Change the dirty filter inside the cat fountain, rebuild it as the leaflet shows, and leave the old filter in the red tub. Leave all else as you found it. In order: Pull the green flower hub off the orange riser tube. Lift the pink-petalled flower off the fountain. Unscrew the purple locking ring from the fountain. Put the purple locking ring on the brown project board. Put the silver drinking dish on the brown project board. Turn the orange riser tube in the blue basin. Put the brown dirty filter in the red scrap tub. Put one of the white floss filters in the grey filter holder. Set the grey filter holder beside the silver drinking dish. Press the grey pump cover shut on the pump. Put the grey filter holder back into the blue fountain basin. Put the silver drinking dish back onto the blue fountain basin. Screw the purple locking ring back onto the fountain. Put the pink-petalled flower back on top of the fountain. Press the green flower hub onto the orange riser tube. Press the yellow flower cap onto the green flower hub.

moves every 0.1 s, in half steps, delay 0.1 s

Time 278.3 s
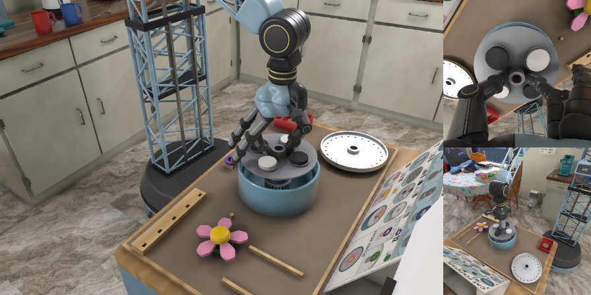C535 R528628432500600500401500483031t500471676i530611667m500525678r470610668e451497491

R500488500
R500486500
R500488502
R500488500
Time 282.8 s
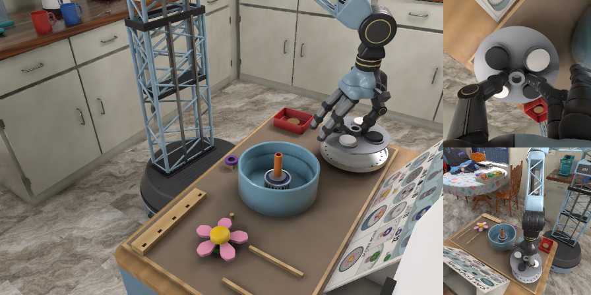C535 R587639466500600500401500483031t500471676i530609669m500525678r470608669e496505494

R507526505
R506526503
R504526503
R502524502
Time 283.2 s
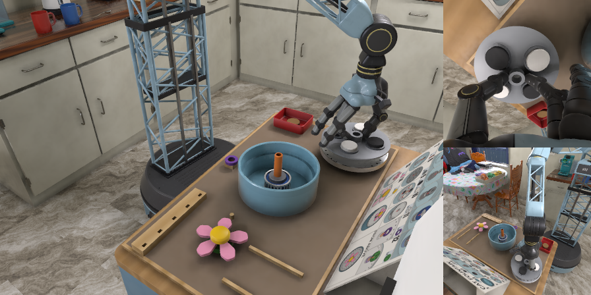C535 R588645467500600500401500483031t500471676i530609669m500525678r470608669e498510494

R502520502
hold
hold
R500498500
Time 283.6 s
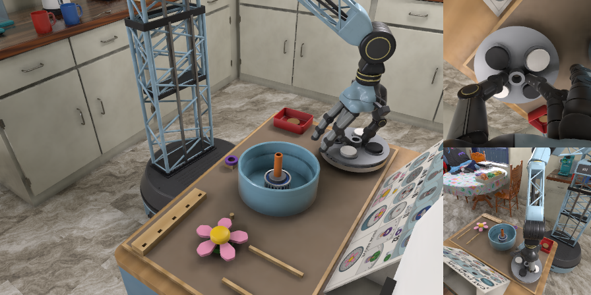C535 R589648467500600500401500483031t500471676i530609669m500525678r470608669e499512495

hold
hold
R500500500
R500504500
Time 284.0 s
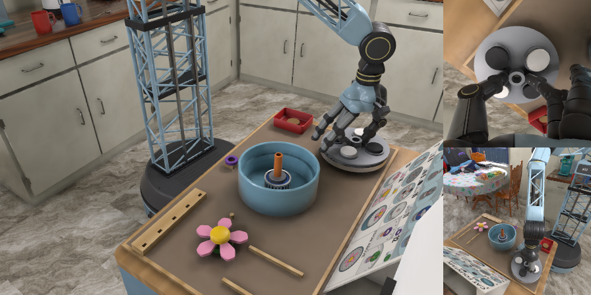C535 R589648467500600500401500483031t500471676i530609669m500525678r470608669e499512495

R500506500
R500506500
R498504500
R498502500
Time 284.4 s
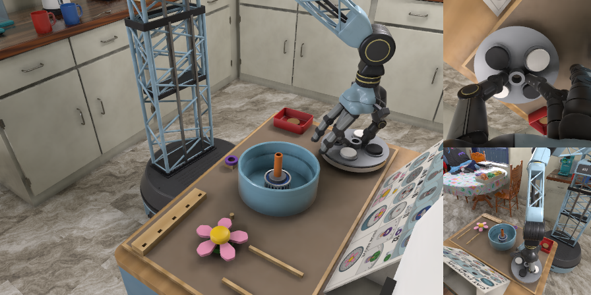C535 R589650467500600500401500483031t500471676i530609669m500525678r470608669e499513495

R500502500
hold
R500502500
R500502500
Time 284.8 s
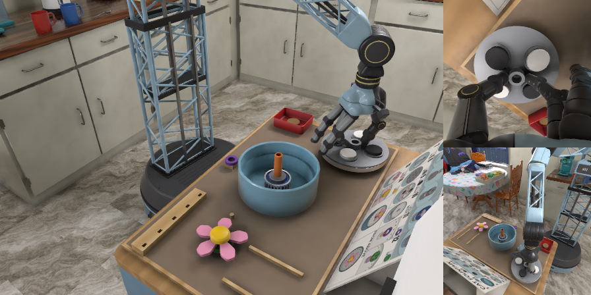C535 R589650467500600500401500483031t500471676i530609669m500525678r470608669e499513495

R500502500
R500498500
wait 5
R500500500m500496499
Rt500501500m500499500
Rt500499500m500501500
hold
Rt500499500m500501500
Rt500498500m500501500
Rt500496500m500503500
Rt500495500m500504500
hold
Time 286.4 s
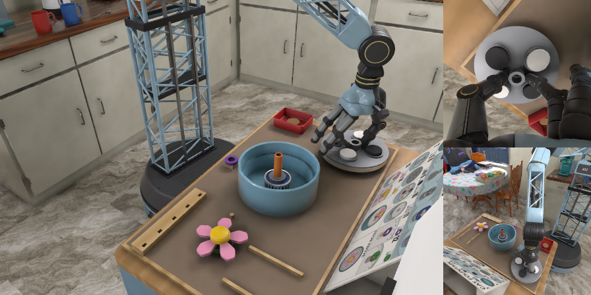C535 R589650467500600500401500483036t500468676i530609669m500528678r470608669e499513495

Rt500498500
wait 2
R500486502
R500472502
R500462500i500506496m500502500r500506496
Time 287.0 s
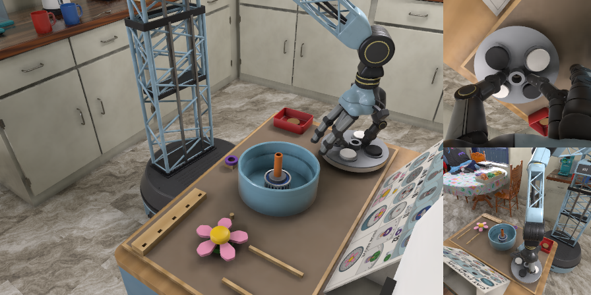C535 R589649467500600500401500483042t500465676i530609669m500530678r470608669e499511495

R498462500i500511492r500511492
R493460495i500512491r500512491
R487458492i500510492r500510493
R476458486i500507495r500507495
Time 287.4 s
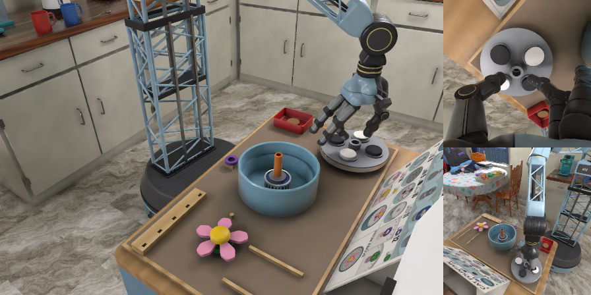C535 R588641466500600500401500483043t500465676i530619662m500532678r470618662e496505494

R467458478r500504497
R456460472i500502498
R452464471t500501500m500499500r500501498
R451470469t500503499i500500499m500496499r500501499
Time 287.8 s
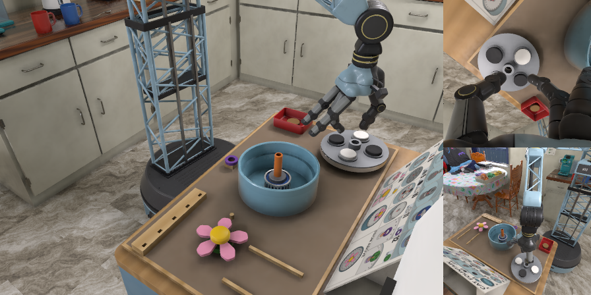C535 R581633462500600500401500483044t500465676i530623659m500532678r470622659e488499493

R450478471t500501500i500503497m500499500r500503497
R449482469t500502500i500503497m500497500r500503497
R445482468t500503500i500501499m500496500r500501499
R443482468t500499500i500505496m500501500r500504496
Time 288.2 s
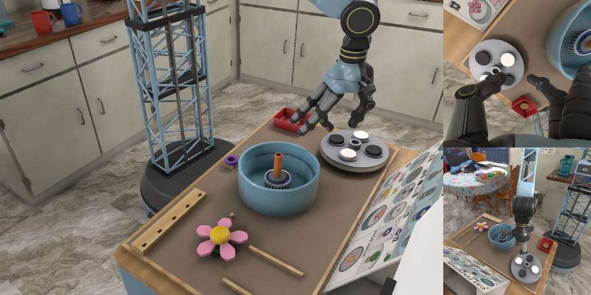C535 R570628455500600500401500483039t500467675i530620661m500530678r470620661e479495492

R441484467t500503500i500503497m500496499r500503497
R441486465t500501500i500505496m500501500r500505496
R441486465i500504496
R441488465t500501500i500504496m500498500
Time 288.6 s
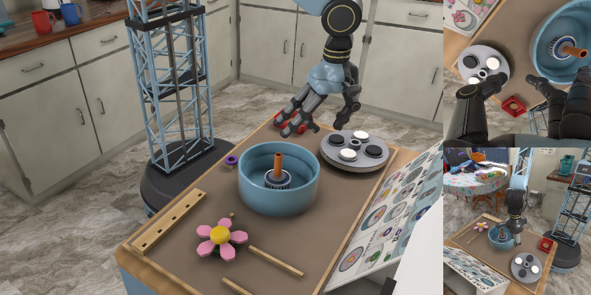C535 R558625448500600500401500483035t500469675i530620661m500528677r470620661e469493491

R443490468i500504496m500500501
R445494468t500502500i500503497m500497500r500502498
R447494468t500500501i500505496m500500501r500502498
R448498471t500501500m500497499
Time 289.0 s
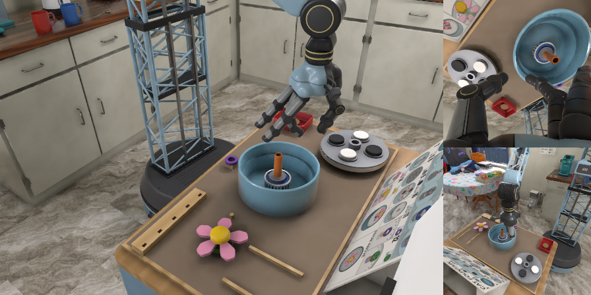C535 R547623442500600500401500483034t500470675i530620661m500527678r470622659e461492491

R450500473m500500501
R454506474i500504496m500501500r500504496
R458508474t500501500i500502498m500501500r500503497
R461514477t500501500i500503497r500504496
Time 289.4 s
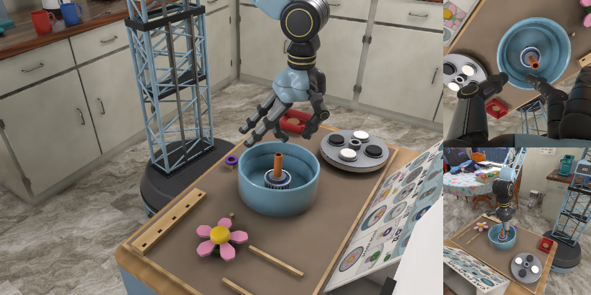C535 R537623436500600500401500483033t500470676i530623659m500527678r470622660e455494491

R467516482i500503497m500499500r500503497
R471516483t500501500i500502498m500497499r500503497
R475512483t500502500i500499501m500495499r500499500
R483508491t500500501i500503497m500499500r500504497
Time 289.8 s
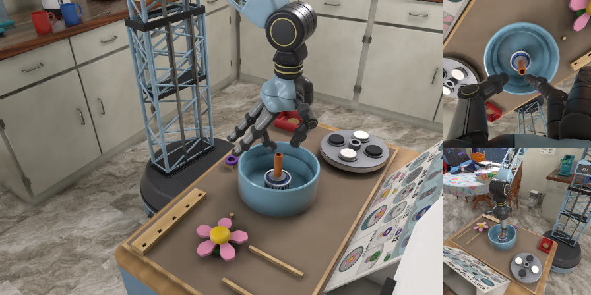C535 R530626432500600500401500483031t500471676i530621660m500525678r470621661e452496491

Rt500503499i500502498m500496499r500503497
Rt500501500i500504496m500502501r500508493
Rt500501500i500505496r500505496
Rt500499501
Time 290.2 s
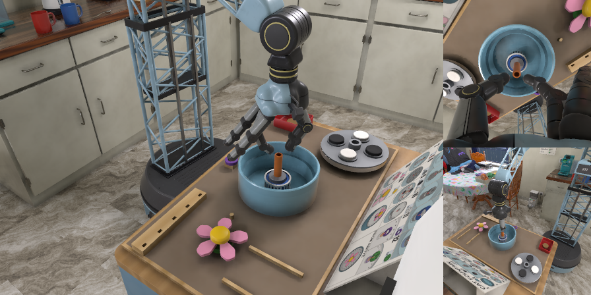C535 R529627431500600500401500483027t500473675i530620661m500523677r470622660e452497491

hold
Rt500500501i500501499
R500504500t500501500
R500508502m500499500
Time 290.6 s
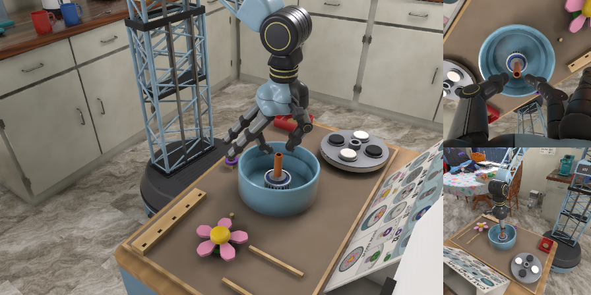C535 R529627431500600500401500483030t500472676i530625657m500525678r470624657e452497491

R500510502
R500510502t500502500
R500510502m500499500
R500512502
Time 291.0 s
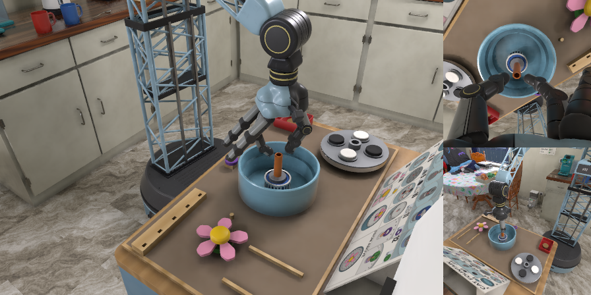C535 R529629431500600500401500483028t500473676i530625657m500524678r470624657e452498491

R500512502
R500512502
R500512502
R500512500t500501500m500499500
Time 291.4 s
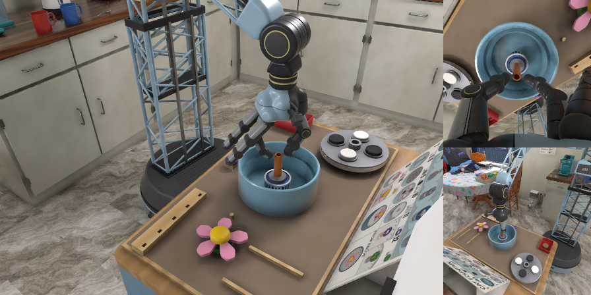C535 R529632432500600500401500483026t500474676i530625657m500524678r470624657e452500491

R500512500
R500512500
R500512500
R500512500
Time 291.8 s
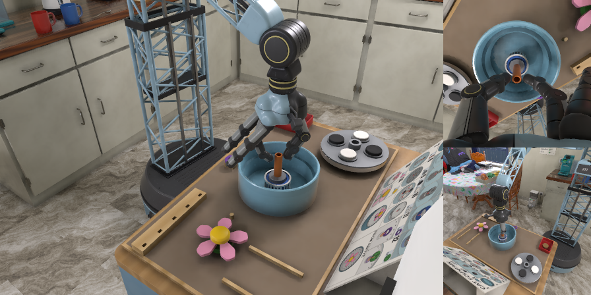C535 R529634432500600500401500483025t500475676i530625657m500523678r470624657e453502491

R500510500
R500510500
R500512500t500501500
R500514502m500499500
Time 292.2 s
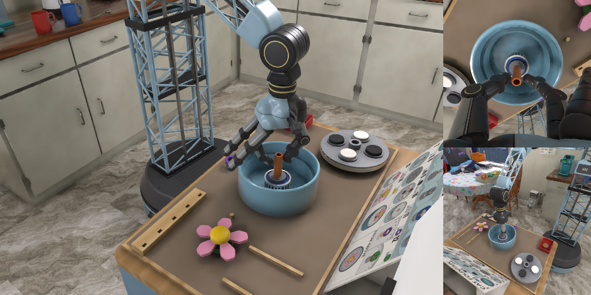C535 R529637432500600500401500483024t500475676i530625657m500523678r470625657e453503491

R500512502
R500512500
R500512500m500499500
R500512500
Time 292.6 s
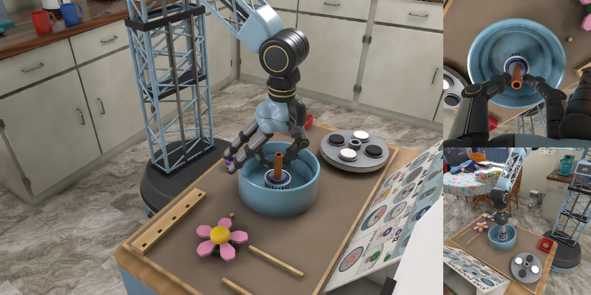C535 R529639432500600500401500483023t500476676i530625657m500522678r470625657e454505490

R500512500t500501500
R498512500
R500512500
R500510500
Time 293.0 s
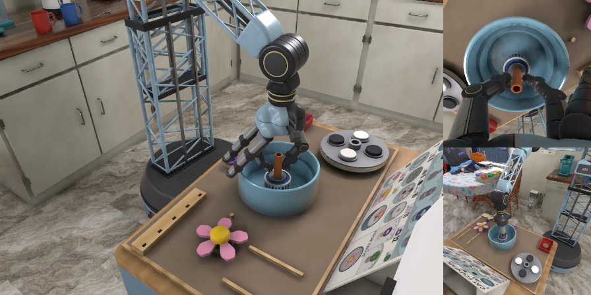C535 R529642432500600500401500483022t500477676i530625657m500521678r470625657e454507490

R500510502
R500508502
hold
hold
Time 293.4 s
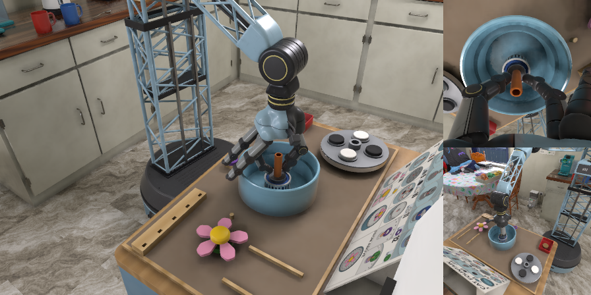C535 R529644432500600500401500483022t500477676i530625657m500521678r470625657e454508490

hold
Rt500502500m500498500
R502502500i500499501m500499500r500499501
R502504500i500497502r500498502
R502504500m500499500
R500502500i500501499r500501499
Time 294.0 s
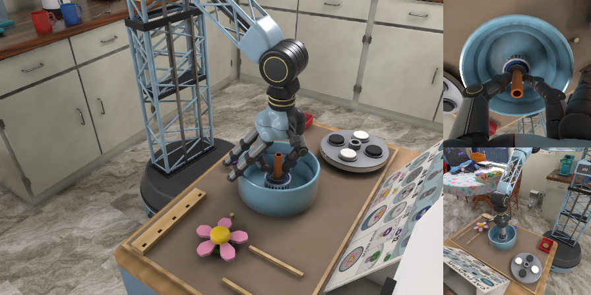C535 R529644432500600500401500483019t500478676i530622659m500520678r470623658e455508490

R500502500
R500504500m500499500
hold
R500504500t500501499
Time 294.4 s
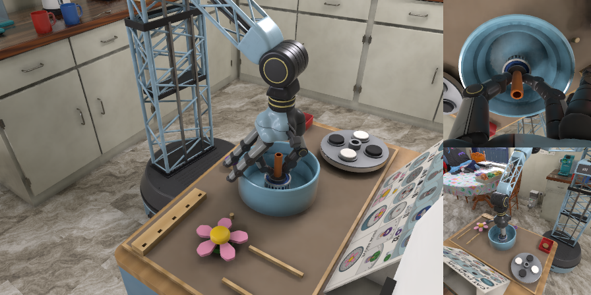C535 R529645432500600500401500483019t500478676i530625657m500520678r470623658e455509490

Rm500499500
R500502500
R500502500t500501500
R500504500
R500504500m500498500
R500500500
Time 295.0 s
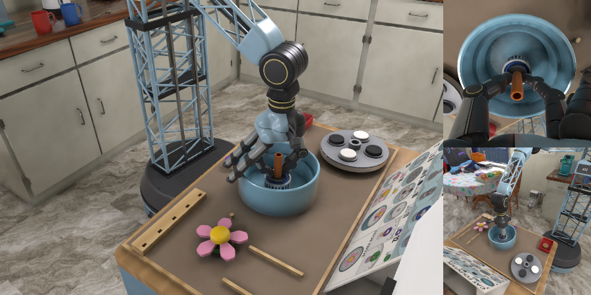C535 R529645432500600500401500483018t500478676i530625657m500519678r470623658e455509490

Rt500502500
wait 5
R500504500
R500506500
R500508500
hold
R500508500
R500510500t500502499
hold
hold
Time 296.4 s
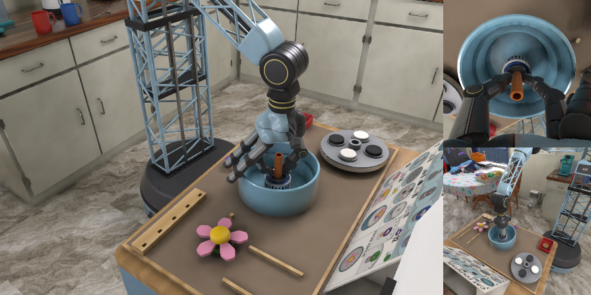C535 R529646432500600500401500483017t500479676i530625657m500519678r470623658e455509490

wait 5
Rm500499501
hold
hold
R500498500t500501499m500500501
R500496500t500500499m500502501
R500490500t500498499m500504500
R500484500t500499500m500502500
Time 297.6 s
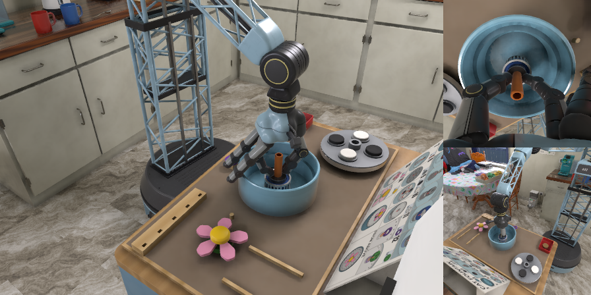C535 R529645432500600500401500483020t500478675i530625657m500520679r470623658e455509490

R500478500t500497500m500503500
R500478502
R500476502
R500474500
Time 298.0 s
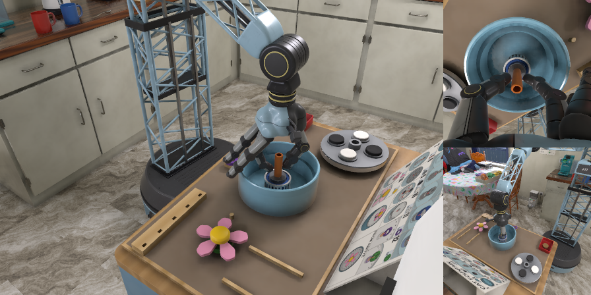C535 R529640432500600500401500483025t500475675i530625657m500523679r470623658e454505490

R500474500
R500478500
R500484500
R500488500
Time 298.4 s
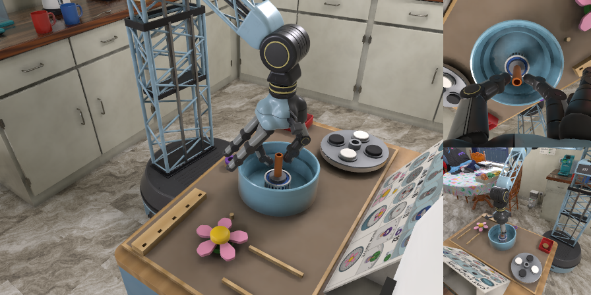C535 R529636432500600500401500483025t500475675i530625657m500523679r470623658e453502491

hold
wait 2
Rt500501500m500497499
Rt500504500m500494499
R500498500
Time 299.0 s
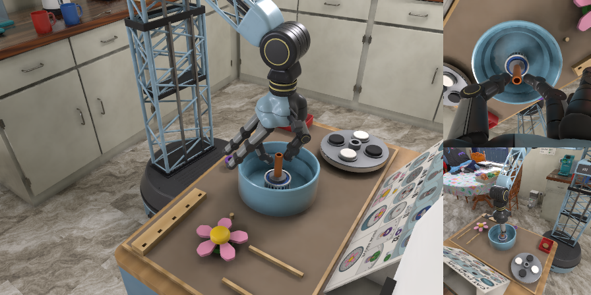C535 R529635432500600500401500483024t500475675i530625657m500522678r470623658e453502491

Rt500504500m500495500
Rt500504500m500501500
R500500500t500501500i500499501m500497499r500501499
Rt500502499i500493506m500495498r500498502
Rt500502499m500493498r500495504
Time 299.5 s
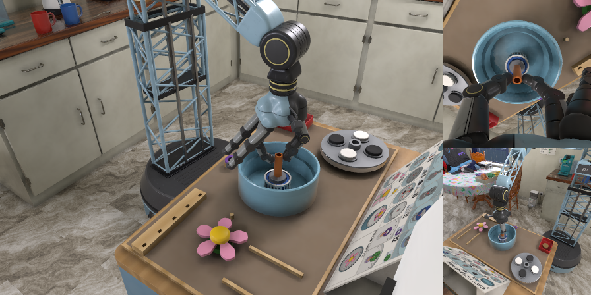C535 R529635432500600500401500483017t500478676i530623658m500519678r470623659e453502491

Ri500493506r500495504
Rt500503499i500492506r500495504
Ri500493505
hold
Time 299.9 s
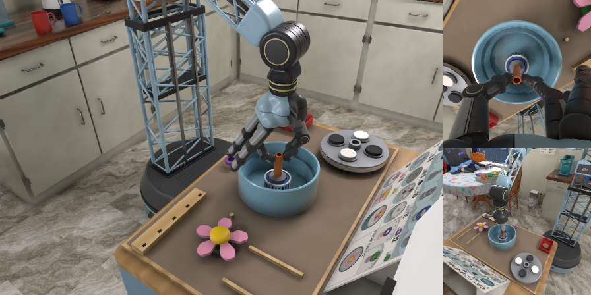C535 R529635432500600500401500483016t500478676i530614666m500518678r470614666e453502491

Ri500495503r500501499
Ri500495503r500501499
Ri500495503r500501499
hold
R500498500
hold
Ri500498501
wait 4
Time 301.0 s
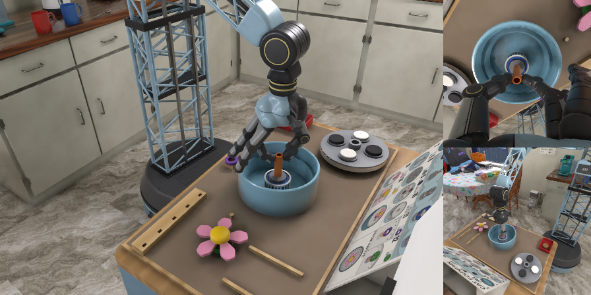C535 R529635432500600500401500483016t500478676i530605671m500518678r470610669e453502491

hold
hold
R500498500
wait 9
Rm500496499r500503498
Rt500501500m500499500r500501499
Rt500499500m500501500r500501500
hold
Rt500499500m500501500r500499501
Rt500499500m500501500r500499501
Rt500497500m500503500
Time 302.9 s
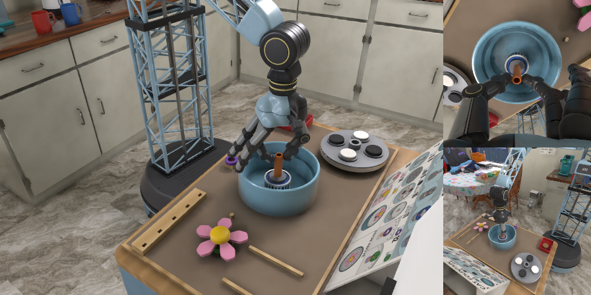C535 R529635432500600500401500483021t500476676i530605671m500520678r470610669e453502491

Rt500496500m500504500
Ri500505497m500504500r500505497
Rt500498500i500512492r500508494
Ri500514491
Ri500512491r500510492
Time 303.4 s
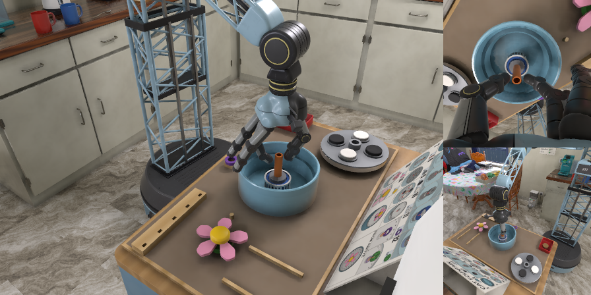C535 R529635432500600500401500483028t500473676i530615665m500524678r470615665e453502491

Ri500508493r500509493
Ri500504496r500507494
Ri500503497
R500498500t500499500i500506495m500501500r500502498
R500486500r500502498
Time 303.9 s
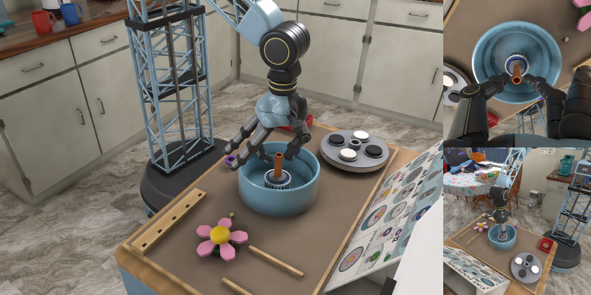C535 R529635432500600500401500483028t500473676i530618662m500524678r470623659e453501491

R500474502r500502498
R500466502t500499500m500502500r500503497
R500468502m500501500
R506474503t500498500i500501499m500502500
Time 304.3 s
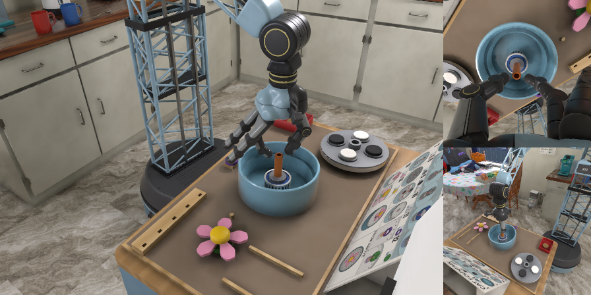C535 R529629432500600500401500483031t500472676i530624658m500526678r470622659e451497491

R513480506t500499500
R528484515t500497500m500503500r500504496
R541486523500498500500t500499500m500501500
R552488529t500496500m500503500
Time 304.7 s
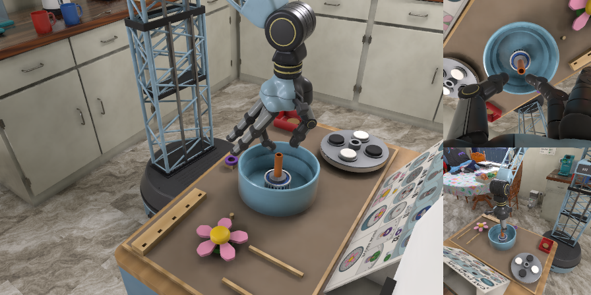C535 R534625434500600500401500483035t500470676i530623658m500528679r470622659e454494491

R555492532t500499500m500501500
R558496530t500497500m500503500
R554498530
R552500529
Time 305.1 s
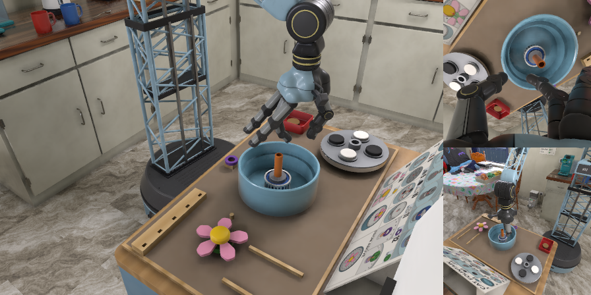C535 R545624441500600500402500482039t500468676i530623658m500530679r470622659e461493491

R552502529
R553506532
R555508532
R555510532
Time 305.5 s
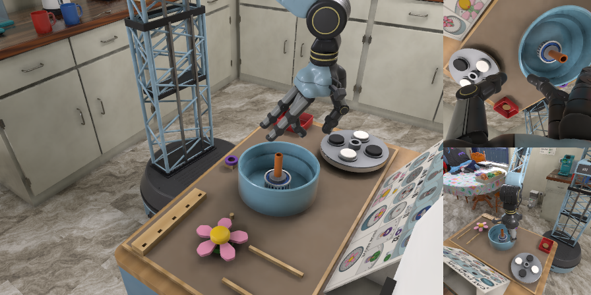C535 R556625447500600500402500482041t500467676i530623658m500531679r470622659e469494491

R555510532t500499500
R555512532
R553512532
R549514531
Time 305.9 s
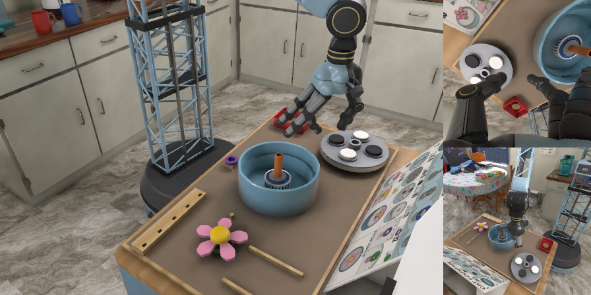C535 R567627453500600500402500482041t500466676i530623658m500531679r470622659e478495491

R548514529m500501500
R546516528
R546516526
R544516526
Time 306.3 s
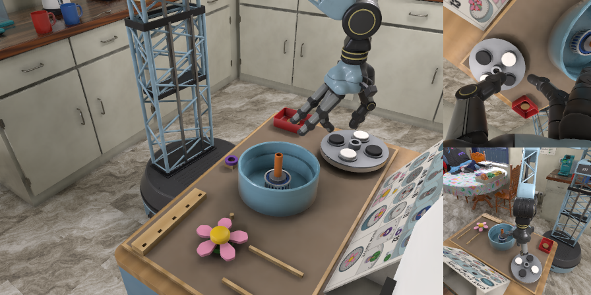C535 R576631459500600500402500482042t500466676i530623658m500532679r470622659e486498492

R542518526
R542524528
R538528525
R533530520
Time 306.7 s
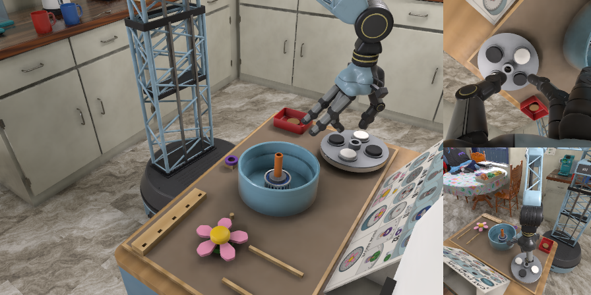C535 R585635465500600500402500482042t500466676i530623658m500532679r470622659e493502493

R524530514
R516532511
R507532505
R502530502
